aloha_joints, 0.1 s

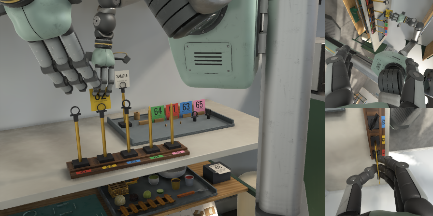R joints 112 47 -113 119 -67 10 29, 482 -180 278, 6 16 -99, -68 73 7, 0, tips 0 -10 145, 23 4 146, 0 4 147, -23 4 147. L joints 56 142 -61 129 -41 85 -132, 206 367 495, 11 -88 -47, 24 -44 87, 126, tips 0 76 145, 23 -74 147, 0 -74 147, -23 -74 147. Torso joints 897. Base. Camera -89 827 527, 32 -91 -27, -95 -32 -3
[0.972, 2.483, -1.071, 2.253, -0.714, 1.477, -2.307, 1.00, 0.000, 0.076, 0.145, 0.023, -0.074, 0.147, 0.000, -0.074, 0.147, -0.023, -0.074, 0.147, 1.959, 0.814, -1.967, 2.070, -1.177, 0.168, 0.505, 0.00, 0.000, -0.010, 0.145, 0.023, 0.004, 0.146, 0.000, 0.004, 0.147, -0.023, 0.004, 0.147, 0.897, 0.000, 0.000, 0.000]

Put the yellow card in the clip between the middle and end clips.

[0.972, 2.483, -1.071, 2.254, -0.714, 1.477, -2.307, 1.00, 0.000, 0.076, 0.145, 0.023, -0.074, 0.147, 0.000, -0.074, 0.147, -0.023, -0.074, 0.147, 1.955, 0.816, -1.968, 2.071, -1.175, 0.163, 0.504, 0.00, 0.000, 0.001, 0.140, 0.023, -0.001, 0.144, 0.000, -0.003, 0.144, -0.023, -0.001, 0.145, 0.897, 0.000, 0.000, 0.000]
